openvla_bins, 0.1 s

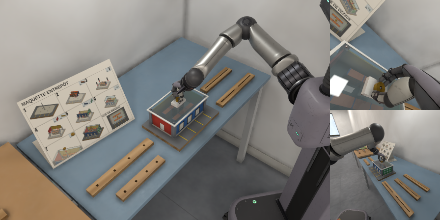R 59 -52 1415, 1 72 69, -47 -61 64, 23, tips 17 21 104, 21 57 105, 5 57 105, -8 37 47. Base. Camera 1809, -1 -72 -69

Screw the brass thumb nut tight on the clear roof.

128 128 128 127 113 115 120 126 125 128 128 130 128 128 130 128 128 127 130 128 128 128
